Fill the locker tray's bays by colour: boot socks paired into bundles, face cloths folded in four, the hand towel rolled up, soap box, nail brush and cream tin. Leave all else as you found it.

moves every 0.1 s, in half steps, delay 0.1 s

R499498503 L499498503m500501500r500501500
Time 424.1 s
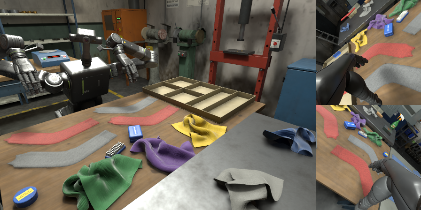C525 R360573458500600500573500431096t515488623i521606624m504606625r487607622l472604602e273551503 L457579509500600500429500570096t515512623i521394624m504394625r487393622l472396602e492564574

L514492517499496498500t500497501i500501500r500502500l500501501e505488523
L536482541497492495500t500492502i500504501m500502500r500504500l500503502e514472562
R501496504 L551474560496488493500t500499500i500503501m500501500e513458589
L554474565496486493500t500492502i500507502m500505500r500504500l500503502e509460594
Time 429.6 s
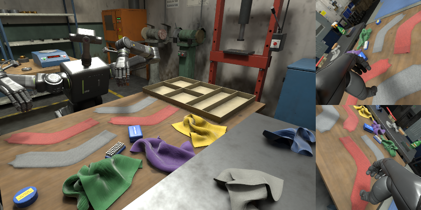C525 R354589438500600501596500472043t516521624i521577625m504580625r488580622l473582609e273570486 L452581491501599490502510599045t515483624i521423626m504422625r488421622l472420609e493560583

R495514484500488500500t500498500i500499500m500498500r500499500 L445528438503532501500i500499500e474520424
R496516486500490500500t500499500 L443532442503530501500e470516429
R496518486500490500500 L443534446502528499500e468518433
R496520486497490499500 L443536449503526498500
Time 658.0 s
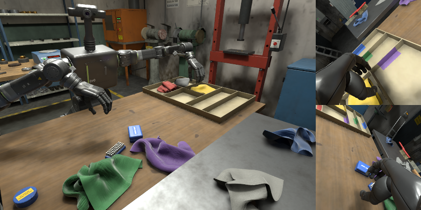C525 R443588424514599502598486511040t515519624i521574625m504574625r487575622l472577609e341573416 L560593536504600494450507586045t515483624i521423625m504423625r488422622l472420609e505561626

B519454499
B515463500
B510475500
hold
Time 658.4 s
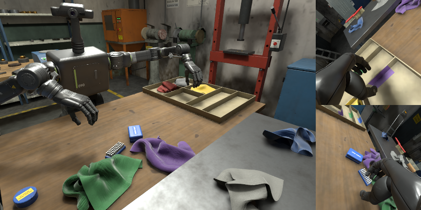C525 R436588406514599502598486511040t515519624i521574625m504574625r487575622l472577609e334573395 L554593518504600494450507586045t515483624i521423625m504423625r488422622l472420609e497561606

hold
hold
R509498496500502500500 L487498473500506500500 B500499500
R515500483501504502500 L469494434500512500500
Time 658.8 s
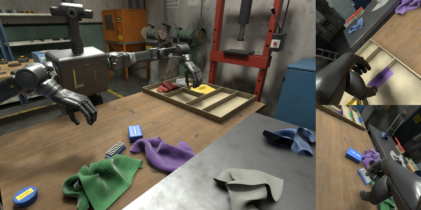C525 R435588405513599501598486511040t515519624i521574625m504574625r487575622l472577609e333573393 L553593517504600494450507586045t515483624i521423625m504423625r488422622l472420609e496561604

R520500480501504502500 L462494420502514499500
R522498483499506503500 L465494427502514499500t500499500i500501500r500501500l500501500
R524496489499506503500 L466494434500514500500m500501500
R525494491499504503500 L464492433498514501500
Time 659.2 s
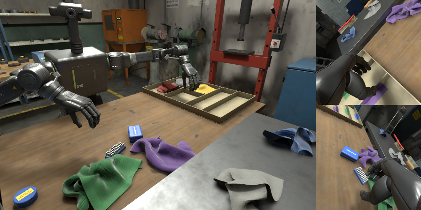C525 R440588401511599501599488507040t515519624i521574625m504574625r487575622l472577609e338574391 L546592501503600494459507591045t515483624i521423625m504423625r488423622l472421609e502561596

R521494489498504501500 L462492431500514500500
R520496487498504501500 L464492430500514500500r500501500
R522498486499506503500 L465492427500514500500e526496445
R523498487 L463494429500514500500
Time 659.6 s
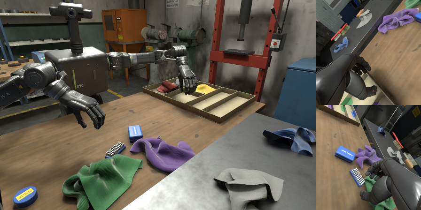C525 R445587398510599500599490504040t515519624i521574625m504574625r487575622l472577609e344574390 L539591486502600494468507595044t515482624i521424625m504424625r488423622l472421609e507562586

R524496489501504502500 L462494427500514500500
R521496489498506501500 L465494427500514500500l500501500
R522496490498506501500 L468494428500514500500t500495500i500503500m500502500
R522496490499504503500 L469494430500514500500t499500500i501500500m500501500
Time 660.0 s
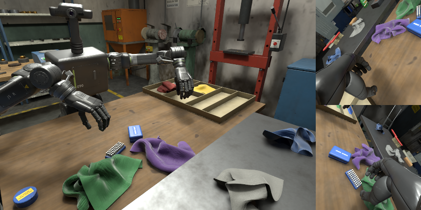C525 R450587395508600500600492501040t515519624i521574625m504574625r487575622l472577609e350574389 L532591471501600494478506597044t515482624i521424625m504424625r488424622l472422609e512562573

R524496489499504503500 L468494433498514501500t499500500i500501500
R524494489499504503500 L465494432498514501500t500501500r500501500l500501500e509494437
R522494490500506500500 L465496432500514500500
R521494489500506500500 L467494431499514498500r500501500
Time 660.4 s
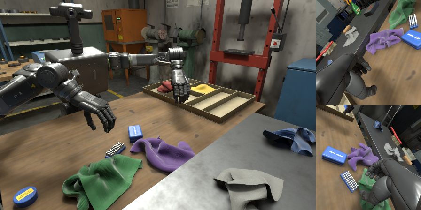C525 R455587393506600500600494498040t515519624i521574625m504574625r487575622l472577609e356573389 L526590458500600494487506599041t515481624i521425625m504425625r488424622l472422609e515561560

R521496489499504503500 L465496432500514500500m500501500
R521496489499504503500 L467496438500514500500
R513496494 L479496461
L491496487
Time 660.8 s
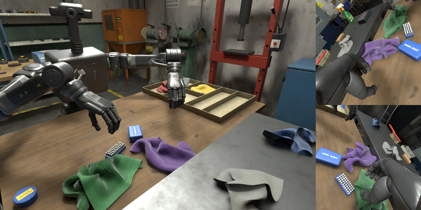C525 R460586390505600500600495494040t515519624i521574625m504574625r487575622l472577609e362572389 L518590442500600495499505600041t515481624i521425625m504426625r488425622l472423609e515561545

hold
hold
hold
hold
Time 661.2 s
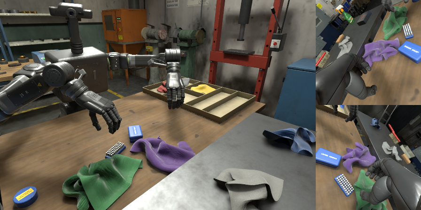C525 R460586390505600500600495494040t515519624i521574625m504574625r487575622l472577609e362572389 L518589441500600494499506600041t515481624i521425625m504426625r488425622l472423609e515561543

L501500502
R500498500 L502500503
hold
hold
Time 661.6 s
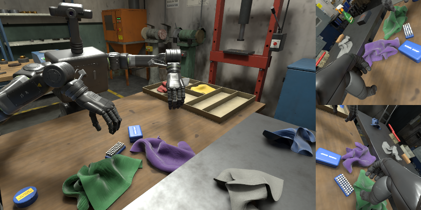C525 R460586390505600500600495494040t515519624i521574625m504574625r487575622l472577609e362572389 L519590441500600495499505600041t515481624i521425625m504426625r488425622l472423609e515561544

hold
L506506480500498500500t500499500i500501500r500501500l500501500
L513514458500494500500t500499500i501500500r500502500l500502500
L517520449499494498500t500495500i500502500m500501500
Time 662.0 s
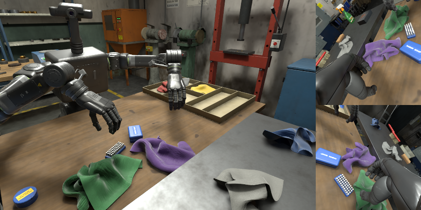C525 R460586390505600500600495494040t515519624i521574625m504574625r487575622l472577609e363572389 L519590440500600494498506600041t515481624i521426625m504426625r488425622l472423609e515561542

R497498499 L518518448497492499500t500498500m500502500e492500451
L517516449497492499500t500497500i500502500m500501500
L517512449499492498500t500501500i500501500m500501500r500501500l500501500
L517516449499494498500
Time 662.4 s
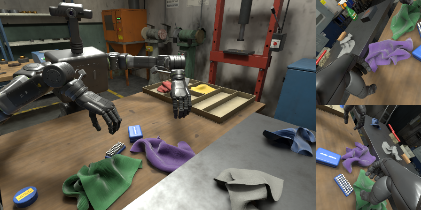C525 R460586390505600500600495494040t515519624i521574625m504574625r487575622l472577609e362572389 L524595427500600494492506599036t515478624i521428625m504427625r488427622l472425609e513562532

L519518449499494498500t500499500r500501500
L519518452497492499500t500499500i500501500m500501500
L518516450497492499500t500499500i499500500m499500500r500501500l500501500
L515518454499492498500t500496499i500503500m500501500
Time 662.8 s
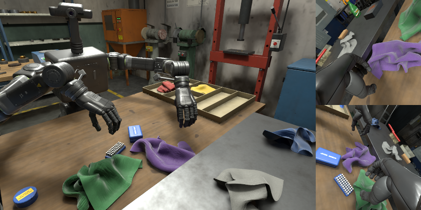C525 R460586390505600500600495494040t515519624i521574625m504574625r487575622l472577609e362572389 L528599416500600493487507599035t515478624i521428625m504428625r488428622l472425609e510563521

L512522459499494498500t500499500i500501500
L509528466500496500500
L505532471502498499500t500502500
L503538479504500499500t500501500
